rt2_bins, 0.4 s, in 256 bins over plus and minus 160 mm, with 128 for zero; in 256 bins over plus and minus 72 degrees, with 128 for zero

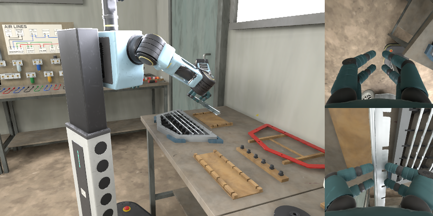R 533 -116 102, -1 5 -100, -91 42 3, 19, tips 19 -17 107, 19 18 109, -19 18 109, -19 -17 108. L 400 323 163, 0 0 -100, 0 -100 0, 12, tips 18 14 131, 19 -14 131, -19 -14 131, -19 14 131. Base. Camera -518 -906 467, 66 69 -29, 72 -70 -2

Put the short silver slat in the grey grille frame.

0 113 132 135 127 127 166 246 128 127 129 128 128 127 128 128 128 128 128 128 128 128 128 128 128 128 226 128 128 128 128 128 128 128 128 128 128 128 128 128 128 128
